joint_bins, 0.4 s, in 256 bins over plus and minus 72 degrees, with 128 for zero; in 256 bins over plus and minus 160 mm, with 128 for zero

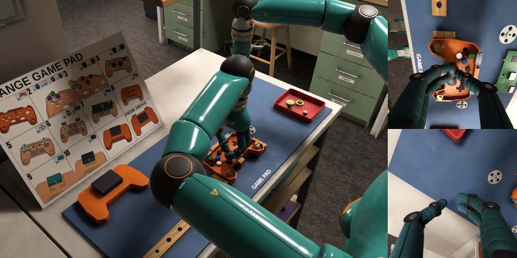R joints 126 64 -93 66 -72 90 79, 629 -285 102, 0 0 -100, -61 79 0, 19, tips 0 -19 146, 12 18 147, -12 17 147. L joints 120 33 -69 86 -85 97 79, 488 -44 74, 0 0 -100, 100 -3 0, 7, tips 0 13 145, 12 -11 147, -12 -11 147. Torso joints 380. Base. Camera 147 525 720, 47 -58 -66, -78 -63 0

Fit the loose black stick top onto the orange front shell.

128 128 128 128 128 128 128 40 128 128 128 128 128 128 128 128 128 127 128 127 129 127 127 128 0 128 128 128 128 128 128 128 128 128 128 128 128 128
